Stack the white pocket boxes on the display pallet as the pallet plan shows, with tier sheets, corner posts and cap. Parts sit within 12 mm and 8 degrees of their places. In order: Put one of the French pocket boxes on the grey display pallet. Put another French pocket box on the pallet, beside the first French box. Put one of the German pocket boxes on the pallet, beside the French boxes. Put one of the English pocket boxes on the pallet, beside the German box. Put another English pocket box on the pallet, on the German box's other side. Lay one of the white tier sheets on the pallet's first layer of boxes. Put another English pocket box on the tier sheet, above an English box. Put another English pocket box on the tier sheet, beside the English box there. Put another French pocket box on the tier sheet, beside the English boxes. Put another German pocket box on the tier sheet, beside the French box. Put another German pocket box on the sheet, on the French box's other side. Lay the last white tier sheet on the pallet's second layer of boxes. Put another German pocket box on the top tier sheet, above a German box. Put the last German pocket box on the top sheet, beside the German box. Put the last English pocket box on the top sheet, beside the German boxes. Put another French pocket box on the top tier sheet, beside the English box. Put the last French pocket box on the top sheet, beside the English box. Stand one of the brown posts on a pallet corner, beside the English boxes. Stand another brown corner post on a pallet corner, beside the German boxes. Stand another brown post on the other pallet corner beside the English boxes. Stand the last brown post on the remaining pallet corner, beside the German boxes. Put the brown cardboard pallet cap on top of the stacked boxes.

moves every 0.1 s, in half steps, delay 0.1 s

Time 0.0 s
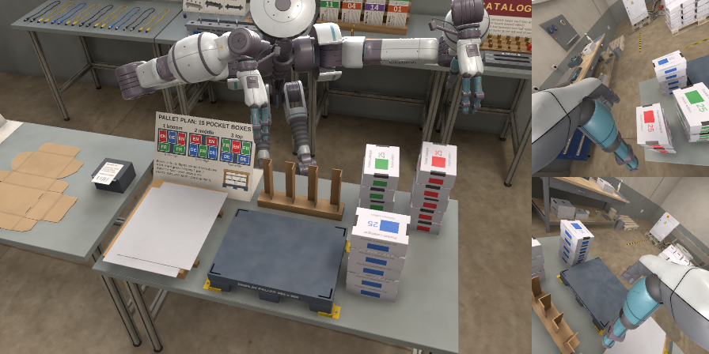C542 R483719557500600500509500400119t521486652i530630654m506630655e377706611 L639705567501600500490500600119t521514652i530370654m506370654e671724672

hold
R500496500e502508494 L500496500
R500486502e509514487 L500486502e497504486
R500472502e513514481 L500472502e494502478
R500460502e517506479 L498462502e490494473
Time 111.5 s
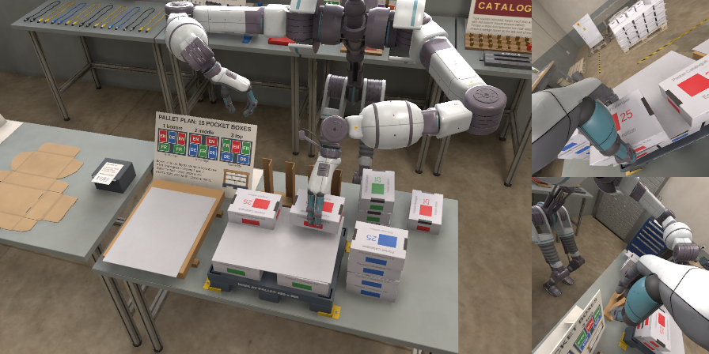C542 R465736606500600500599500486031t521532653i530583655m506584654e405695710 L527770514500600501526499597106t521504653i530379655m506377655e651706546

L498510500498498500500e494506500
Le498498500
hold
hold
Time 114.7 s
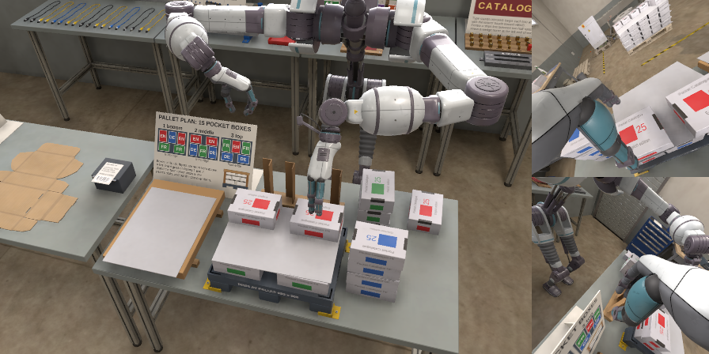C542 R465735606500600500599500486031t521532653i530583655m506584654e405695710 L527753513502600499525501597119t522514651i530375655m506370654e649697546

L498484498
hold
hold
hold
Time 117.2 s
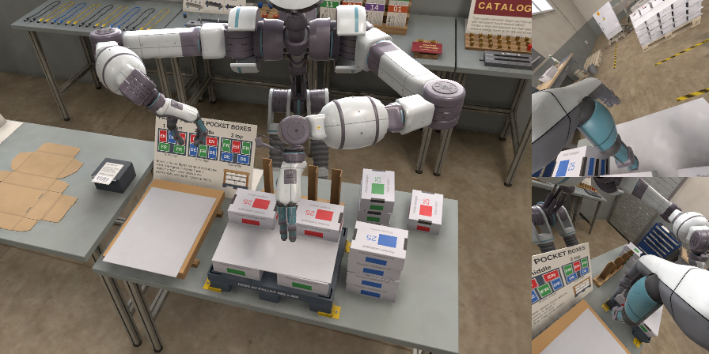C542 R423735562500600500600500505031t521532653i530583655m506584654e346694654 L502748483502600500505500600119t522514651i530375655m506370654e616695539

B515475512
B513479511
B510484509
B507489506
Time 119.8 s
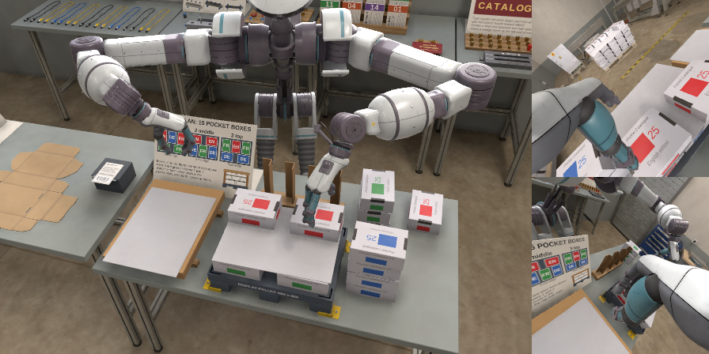C542 R415735552500600500600500510031t521532653i530583655m506584654e333695639 L528755502502600497558501581119t522514651i530375655m506370654e651699571

L591524578504552502500e566502613
L591524578504552500500e559502610
L591524578502552500500e547504605
L591524578502554500500e541504603
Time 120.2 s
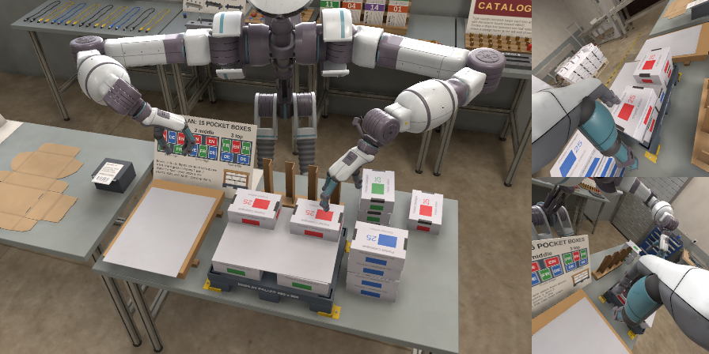C542 R415735552500600500600500510031t521532653i530583655m506584654e333695639 L546760519501600498584500555119t522514651i530375655m506370654e666700594

L591526578504554500500e532502592
L591524576504552498500e526496584
L589526576504552498500
L583528574504550498500
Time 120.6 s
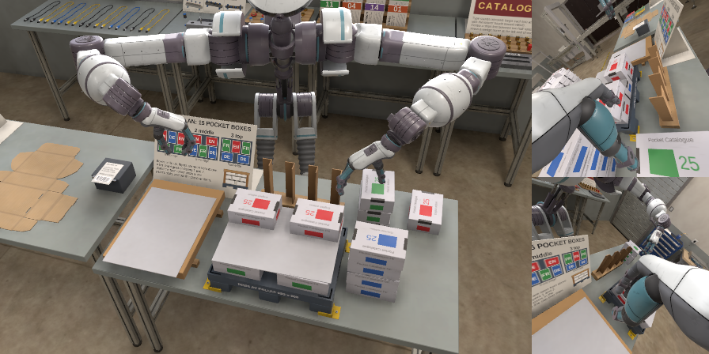C542 R415735552500600500600500510031t521532653i530583655m506584654e333694639 L564765535500600497598501520119t522514651i530375655m506370654e674700615

L576534567506544498500
L559538550504534498500
L538538533504522498500
L519526515504512498500
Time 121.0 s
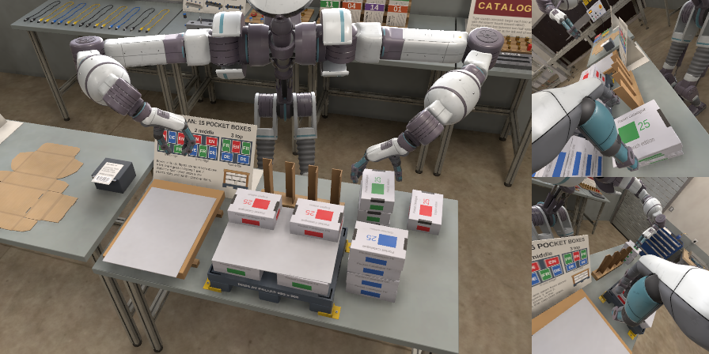C542 R415735552500600500600500510031t521532653i530583655m506584654e333695639 L581772550500600498599500485119t522514651i530375655m506370654e676700627

L506512504
hold
hold
hold
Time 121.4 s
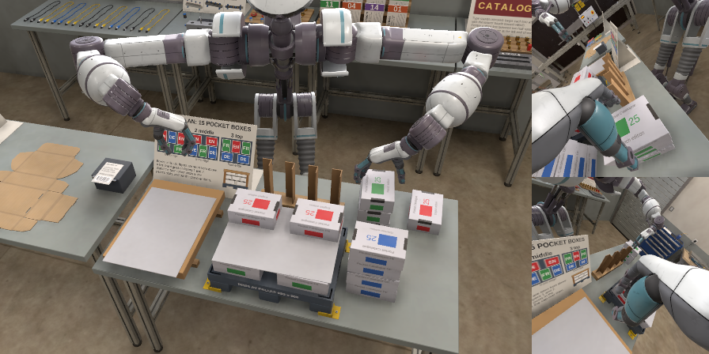C542 R415735552500600500600500510031t521532653i530583655m506584654e333695639 L584775552500600500598500480119t522514651i530375655m506370654e676700628

hold
L502500500
L500506500
L496526504500494500500
L494546504500492500500
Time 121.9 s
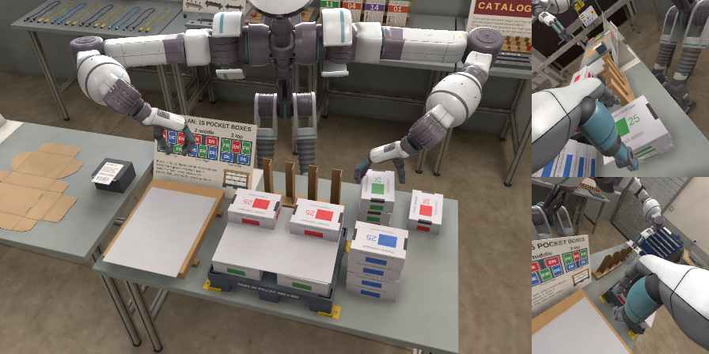C542 R415735552500600500600500510031t521532653i530583655m506584654e333695639 L584776552500600500598500480119t522514651i530375655m506370654e676700628

L496550504500494500500
L498540502500498500500
L500522502
hold
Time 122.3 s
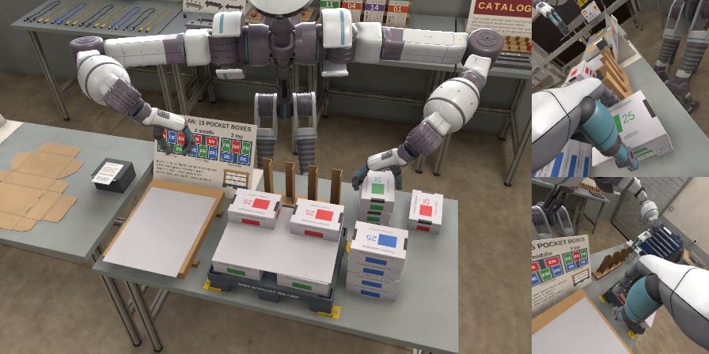C542 R415735552500600500600500510031t521532653i530583655m506584654e333695639 L583784552500600500599500484119t522514651i530374655m506370654e676702627

Li500496499
L504502498i500495498
Lt500495501i500498499m500501500
Lt500489502i501500500m500504500
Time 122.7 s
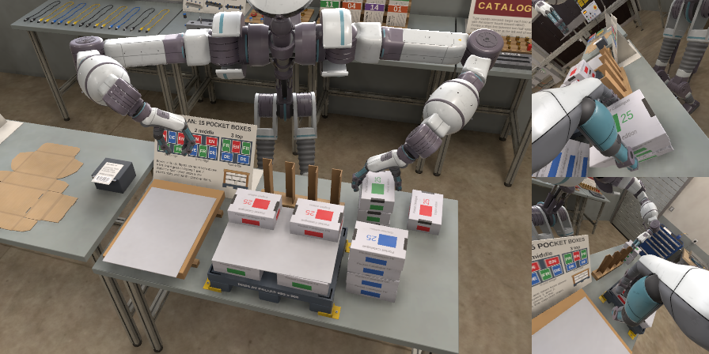C542 R415735552500600500600500510031t521532653i530583655m506584654e333695639 L583785553500600500599500484119t522514651i530371654m506370654e676702627

Lt500489501i500501500m500505500
Lt499497501m500505500
Lm500505500
Lm500505500
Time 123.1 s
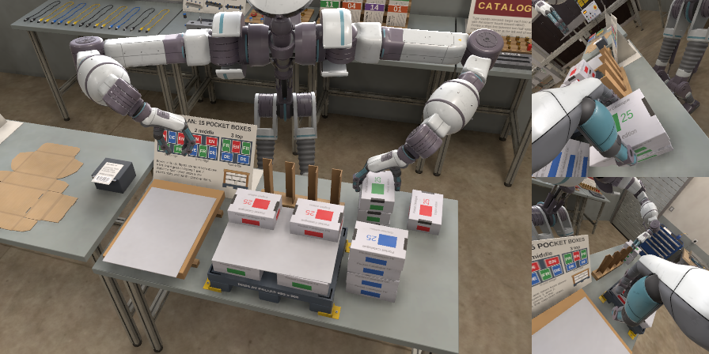C542 R415735552500600500600500510031t521532653i530583655m506584654e333695639 L583785552500600500599500484115t522508652i530371654m506375654e676702627

Lt500497501m500505500
Lm500501500
Lt500487503i500506502m500503501
Lt500473503i500514503m500507500
Lt501460502i499522504m500512500
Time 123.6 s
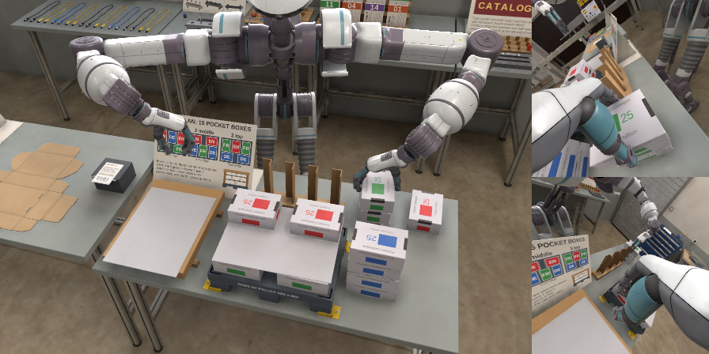C542 R415735552500600500600500510031t521532653i530583655m506584654e333695639 L583785552500600500599500484113t522509653i530373654m506378655e676702627

Li499522504m500514500
Lm500515500
hold
hold
L498500500t500477502i500514503m500510500
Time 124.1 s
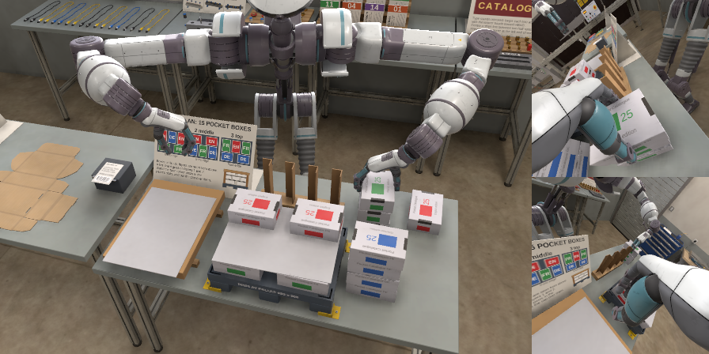C542 R415735552500600500600500510031t521532653i530583655m506584654e333695639 L583785552500600500599500484109t522505653i530375655m506378654e676702627

Lt500495501i500503501m500502500
Lt500500501i500499500m500499500
Lt500500501
L500500500i500501500m500499500
Lt500497500i500501500m500499500
Lt500499500i500499500m500496500
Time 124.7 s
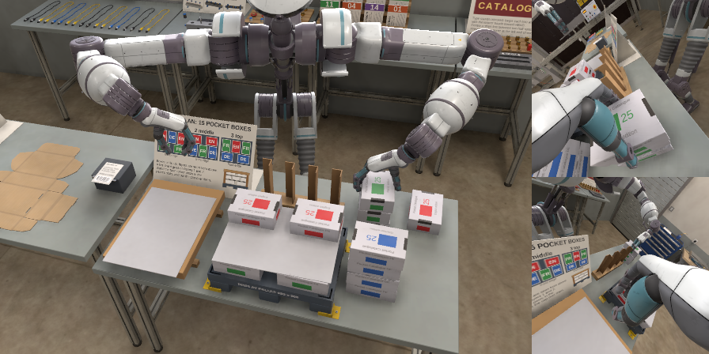C542 R415735552500600500600500510031t521532653i530583655m506584654e333695639 L583785552501600500599499484116t521511653i530372654m506376654e676702627

Lt500502499m500493500
L500502500500498500500t500503499i500498499
L498502500500496500500t500504499i500498499
L498502500t500502500i500497499
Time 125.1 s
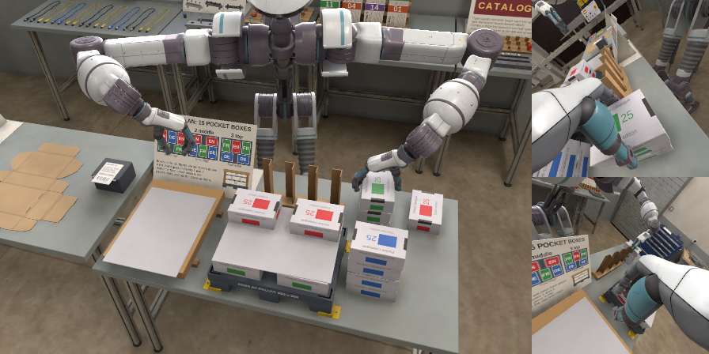C542 R415735552500600500600500510031t521532653i530583655m506584654e333695639 L583785552500600500599500484119t522512652i530372654m506371655e676702627

hold
Li500496498
Li500499499
Lt500498501i500502501m500502500
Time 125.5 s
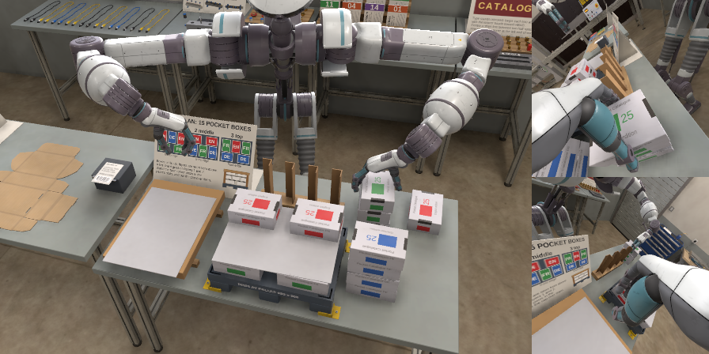C542 R415735552500600500600500510031t521532653i530583655m506584654e333695639 L582785552500600500599500486119t522515652i530371654m506370654e676702627

Lm500505500
Lt500499500m500505500
Lm500505500
Lm500505500
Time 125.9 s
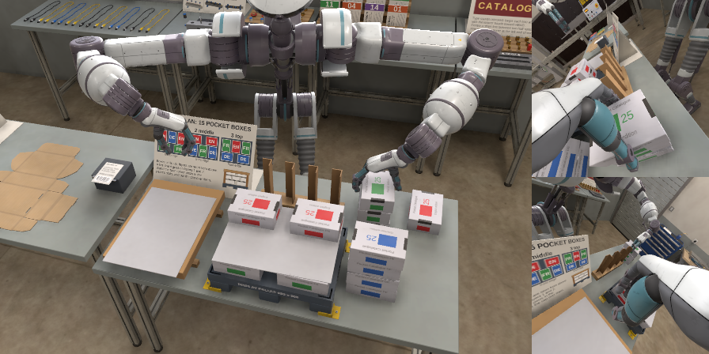C542 R415735552500600500600500510031t521532653i530583655m506584654e333695639 L582785552500600500599500486119t522514652i530373654m506374654e676702627

Lm500505500
Lm500505500
Lt500490503i500504501m500502500
Lt500476505i500512503m500506500
Lt500464506i499520504m500510500
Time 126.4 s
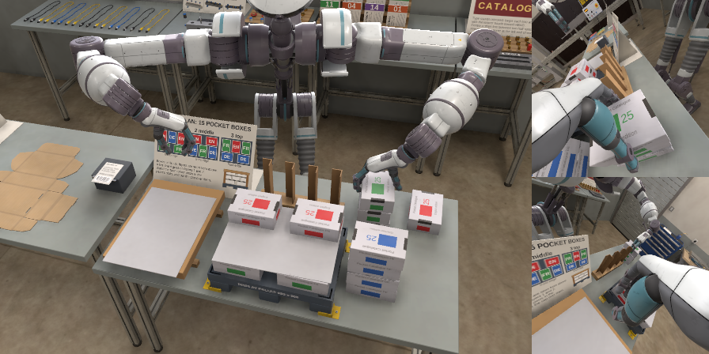C542 R415735552500600500600500510031t521532653i530583655m506584654e333695639 L582785552500600500599500486118t522514651i530374655m506379654e676702627

Lt500461505i499522503m500513500
Lm500514500
Li500521503
Li500519503m500515500
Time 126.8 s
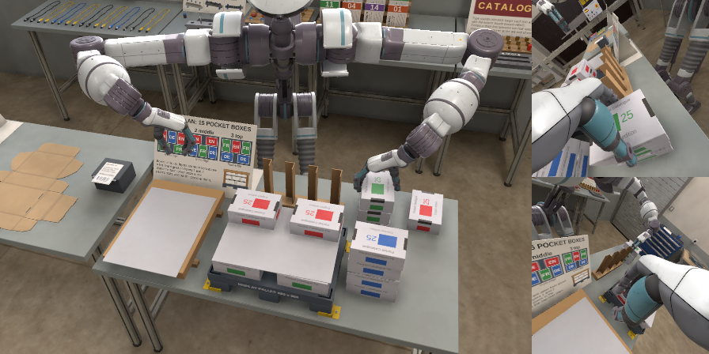C542 R415735552500600500600500510031t521532653i530583655m506584654e333695639 L583785552500600500599500486110t521509653i530379656m506379654e676702627

hold
Lt500473504i499514503m500511501
Lt500491502i500505501m500504500
L498498500t500501500i500501500m500499500
Li500501500
Lt500499500m500499500
Lt500498500i500499500m500499500
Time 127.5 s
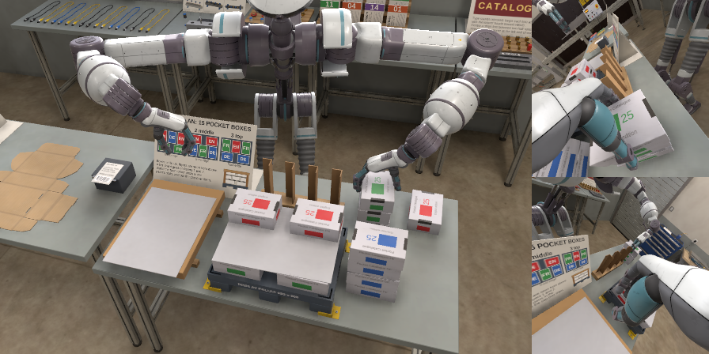C542 R415735552500600500600500510031t521532653i530583655m506584654e333695639 L582785552500600500599500486115t521512652i530377655m506378654e676702627

Lt500501500i500498500m500497500
Li500496499m500494500
Lt500502500i500495499m500493500
L500502500500498500500i500496498
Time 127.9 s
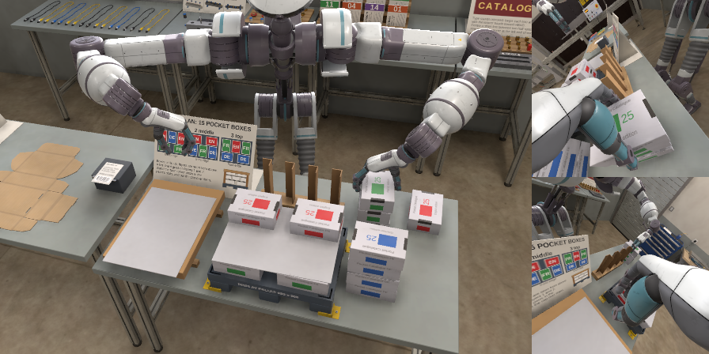C542 R415735552500600500600500510031t521532653i530583655m506584654e333695639 L582785552500600500599500486119t521513652i530373655m506374654e676702627

L502504500500496500500i500496499
Li500499500
hold
hold
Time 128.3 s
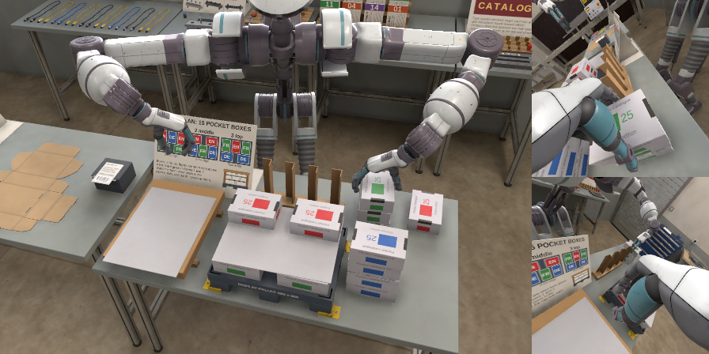C542 R415735552500600500600500510031t521532653i530583655m506584654e333695639 L583785552500600500599500487119t521514652i530369653m506370654e676701627

Lt500496501i500505501m500502500
Lt500493501m500505500
Lt500496501i500504500m500505500
Li500506500m500505500
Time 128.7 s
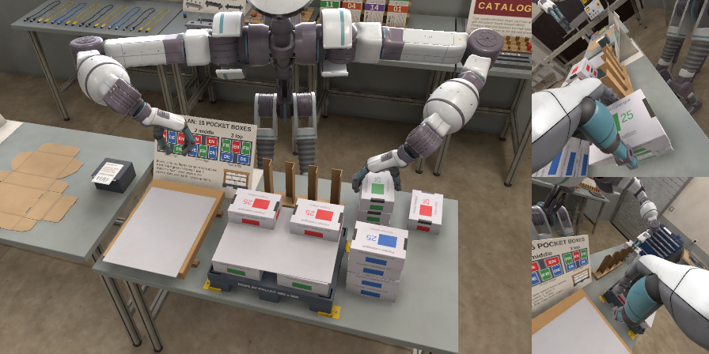C542 R415735552500600500600500510031t521532653i530583655m506584654e333695639 L583785552500600500599500487117t521511653i530374654m506372654e676701627

Li500506500m500505500
Li500501500m500505500
Lm500501500
Lt500484503i500510501m500503500
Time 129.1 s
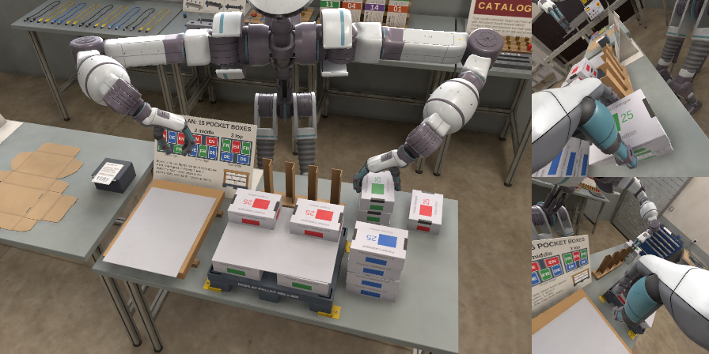C542 R415735552500600500600500510031t521532653i530583655m506584654e333695639 L583785552500600500599500487113t521511652i530379654m506377654e676701627

Lt501470504i500519502m500508501
Lt501460503i499525502m500513501
hold
Lm500513500
hold
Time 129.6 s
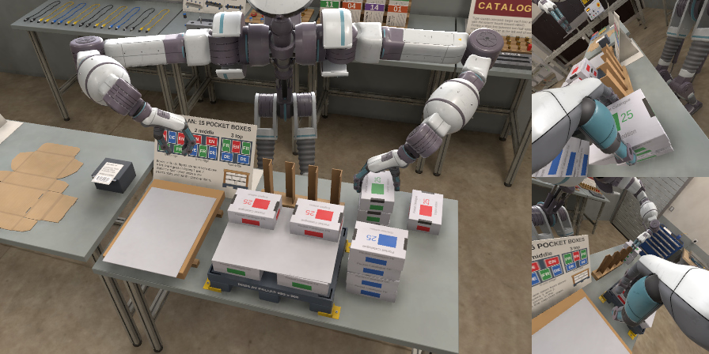C542 R415735552500600500600500510031t521532653i530583655m506584654e333695639 L583785552500600500599500487107t521506653i530380655m506378655e676701628

Lt501464502i500525501
hold
L498496500
L494478498
L487452491
L471420478
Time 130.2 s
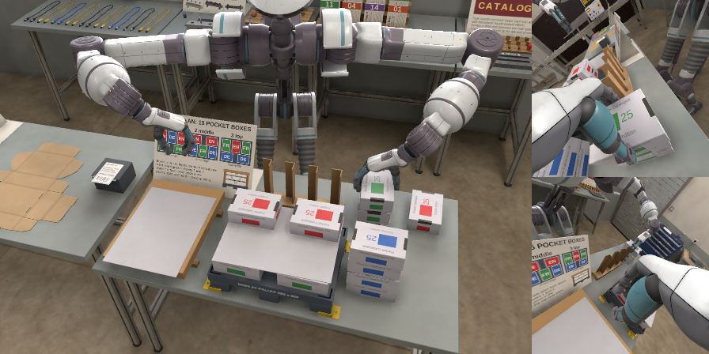C542 R415735552500600500600500510031t521532653i530583655m506584654e333695639 L582783552500600500599500488107t521506653i530380654m506378655e676701628

L454394467
L437388456500502500500e487492431
L425396447e476488406
L414418436500504500500e468488388
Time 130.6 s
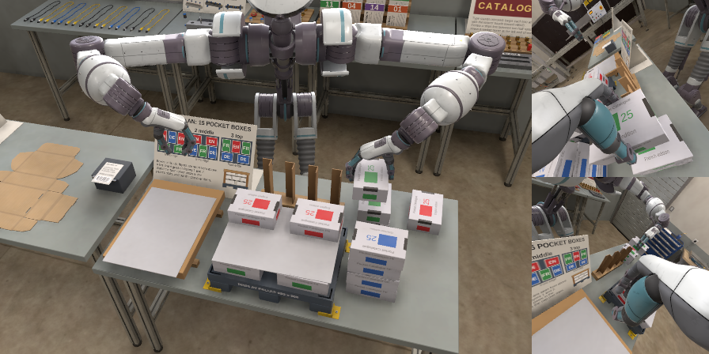C542 R415735552500600500600500510031t521532653i530583655m506584654e333695639 L572763545500600500599500487107t521506653i530380654m506378655e675700620

L405436431e458492377
L395456427e447494370
L393472424500502502500e439498371
L391482420500504502500e429496373
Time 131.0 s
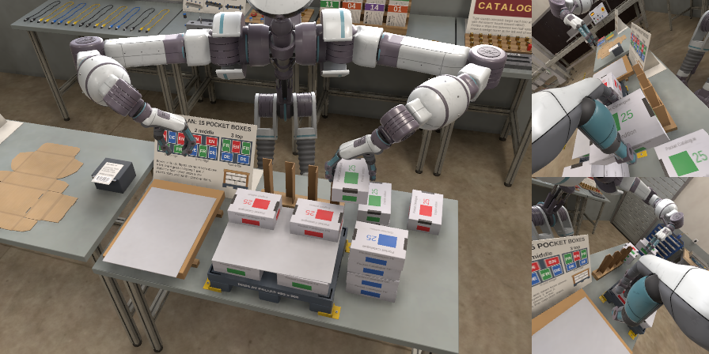C542 R415736552500600500600500510031t521532653i530583655m506584654e333695638 L556753533501600501599499485106t521506654i530380654m506378655e667699595

L391496422e424500380
L389500420498504502500e416500386
L391508422e411504394
L391508420e407506401
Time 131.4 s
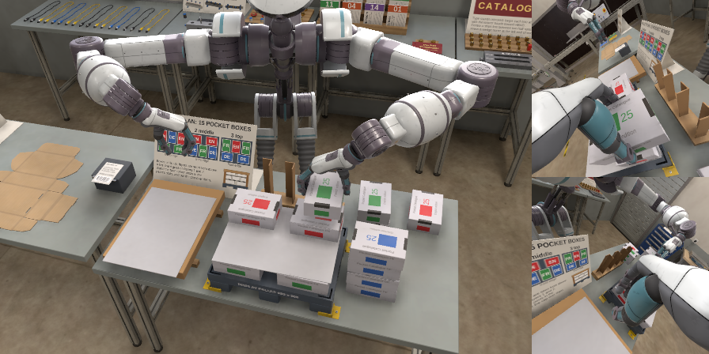C542 R415735552500600500600500510031t521532653i530583655m506584654e333695638 L530752514500600501598500482106t521506653i530380654m506378655e651699570

L391510422498502500500e404508409
L391508422496504502500e398506415
L393512422e395508423
L399518427498502502500e398510433
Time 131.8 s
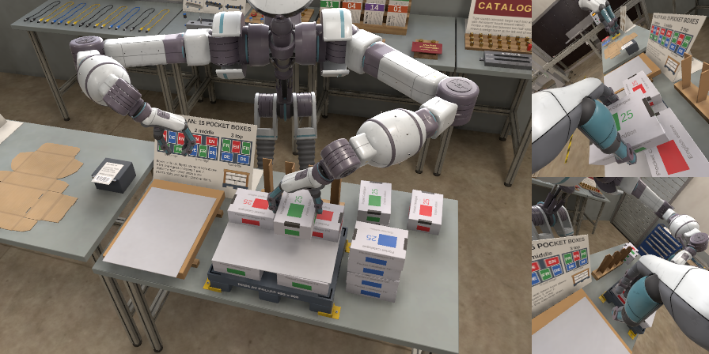C542 R415735552500600500600500510031t521532653i530583655m506584654e333694638 L508754498500600501598500480106t521506654i530380654m506378655e630700550

L410528434498502500500e404516443
L435554451e428528463
L460572469e453536479
L485574485496500502500e478536492
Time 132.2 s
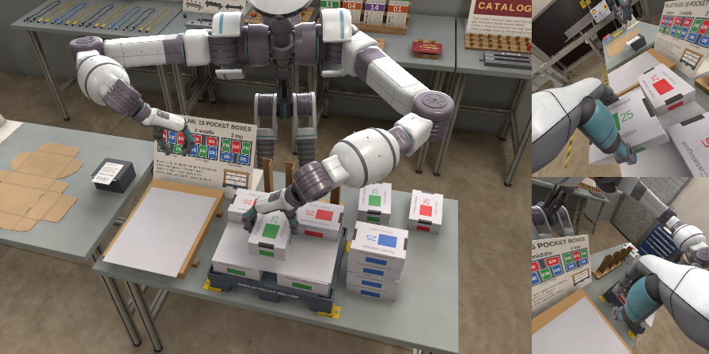C542 R415735552500600500600500510031t521532653i530583655m506584654e333694639 L492761487501600502598500479106t521506654i530380654m506378655e610704538

L498560496e494530500
L504532500e502516502
L502512502e502508502
Le504500502
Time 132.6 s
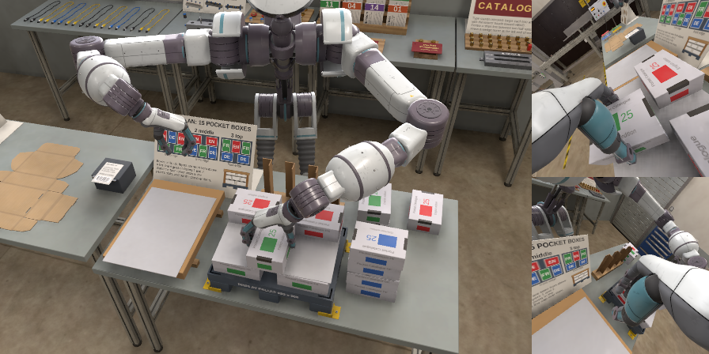C542 R415735552500600500600500510031t521532653i530583655m506584654e333695639 L490774485500600501598500479106t521506654i530380654m506378655e607710537

hold
hold
hold
hold
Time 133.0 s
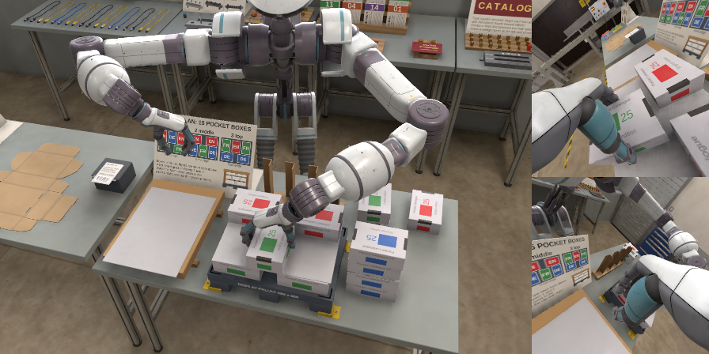C542 R415735552500600500600500510031t521532653i530583655m506584654e333694639 L490774485500600500598500479106t521506654i530380654m506378655e607710537

hold
L509504509
L517510513498500502500
L517514513
L510510507
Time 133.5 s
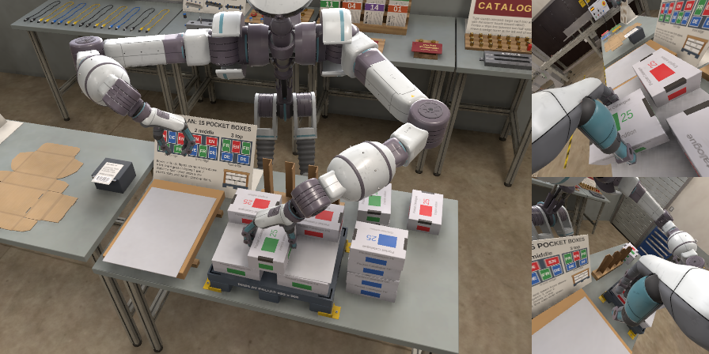C542 R415735552500600500600500510031t521532653i530583655m506584654e333694639 L492776486500600500598500479106t521506654i530380654m506378655e609711538

L502504504500502500500
hold
Lt501466502i499526501m501514500
hold
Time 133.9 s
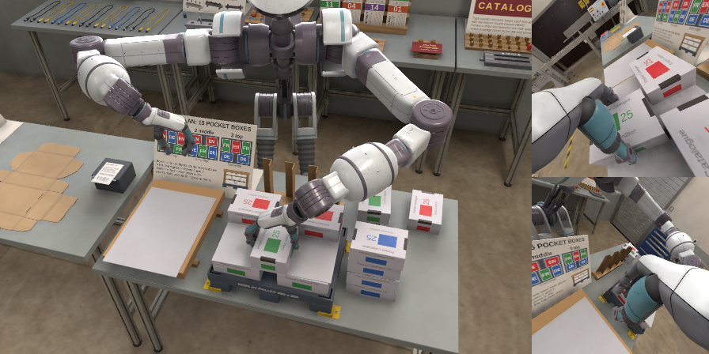C542 R415735552500600500600500510031t521532653i530583655m506584654e333694639 L493777487499600499598501478106t521506654i530380654m506378655e610712539

L500502500t501474503i499520502m500510500
L500500500t500491501i500506501m500503500
Lt499500500i500499500m499500500
Lt500500501m500499500
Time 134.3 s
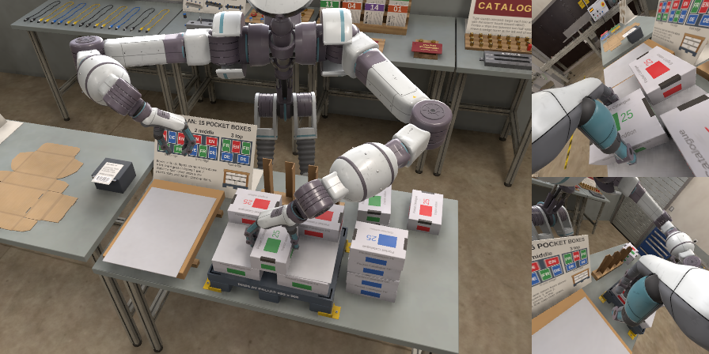C542 R415735552500600500600500510031t521532653i530583655m506584654e333694639 L493777487499600499598501478108t521507653i530379654m506377655e610712539

Lt500500501m500499500
Lt500499500i500499500m500499500
Lt500499500i500498500m500497500
Lt501503499i500493500m500494500
